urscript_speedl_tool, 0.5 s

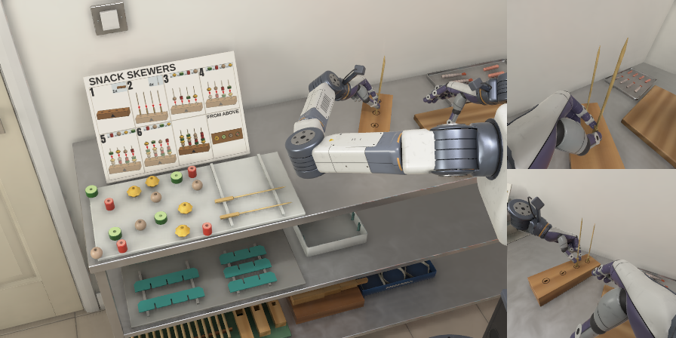R 496 1108 1365, -48 88 -3, -30 -14 94, 96, tips 15 -12 123, 21 106 124, 4 106 125, -13 107 122, -28 104 102. L 352 1174 1501, 72 69 -9, -17 4 -99, 0, tips 16 -35 124, 16 -56 126, 7 -45 63, -10 -43 56, -22 -42 50. Base. Camera 1261, -1 69 72, 100 1 0

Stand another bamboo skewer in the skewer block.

speedl(in_tool([0.000, 0.000, 0.000, 0.00, 0.00, 0.00]), a=5) # right
rq_move(0) # right
set_thumb([0.000, 0.000, 0.000]) # right
set_index([0.000, 0.000, 0.000]) # right
set_middle([0.000, 0.000, 0.000]) # right
set_ring([0.000, 0.000, 0.000]) # right
set_little([0.000, 0.000, 0.000]) # right
speedl(in_tool([-0.025, 0.002, 0.024, 0.00, 0.00, 0.00]), a=5) # left
rq_move(255) # left
set_thumb([0.000, 0.000, 0.000]) # left
set_index([0.000, 0.000, 0.000]) # left
set_middle([0.000, 0.000, 0.000]) # left
set_ring([0.000, 0.000, 0.000]) # left
set_little([0.000, 0.000, 0.000]) # left
set_base([0.000, 0.000, 0.000])
